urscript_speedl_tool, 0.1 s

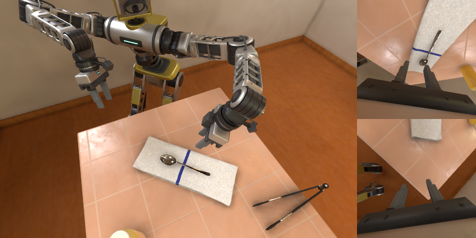R -282 487 433, 13 94 -32, -15 -30 -94, 50. L 66 497 274, -42 91 5, -27 -7 -96, 39. Camera 628, -1 81 58, 100 2 0

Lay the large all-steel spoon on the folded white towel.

speedl(in_tool([0.000, 0.000, 0.000, 0.00, 0.00, 0.00]), a=5) # right
rq_move(140) # right
speedl(in_tool([-0.007, -0.063, -0.082, 0.09, 0.28, -0.23]), a=5) # left
rq_move(165) # left
